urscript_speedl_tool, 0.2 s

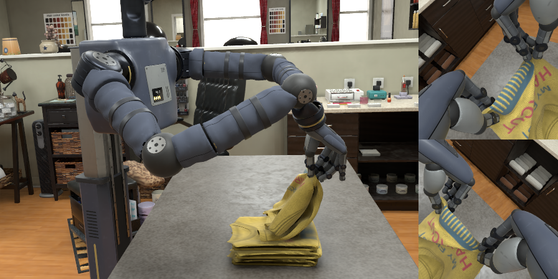R 238 321 999, -21 96 18, 96 16 24, 0, tips 16 35 125, 22 49 125, 6 49 126, -12 47 121, -27 88 110. L 259 349 1113, -26 96 -10, -80 -16 58, 3, tips 16 -34 126, 25 -51 126, 3 -52 126, -13 -48 122, -27 -49 109. Base. Camera 543, -1 23 97, 100 4 0

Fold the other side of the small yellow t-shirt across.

speedl(in_tool([0.029, -0.035, -0.084, -0.14, -0.03, -0.03]), a=5) # right
rq_move(254) # right
set_thumb([0.000, 0.000, 0.000]) # right
set_index([0.000, 0.000, 0.000]) # right
set_middle([0.000, 0.000, 0.000]) # right
set_ring([0.000, 0.000, 0.000]) # right
set_little([0.000, 0.000, 0.000]) # right
speedl(in_tool([0.031, 0.042, -0.099, 0.10, -0.04, 0.01]), a=5) # left
rq_move(255) # left
set_thumb([0.000, 0.000, 0.000]) # left
set_index([0.000, 0.000, 0.000]) # left
set_middle([0.000, 0.000, 0.000]) # left
set_ring([0.000, 0.000, 0.000]) # left
set_little([0.000, 0.000, 0.000]) # left
set_base([0.000, 0.000, 0.00])
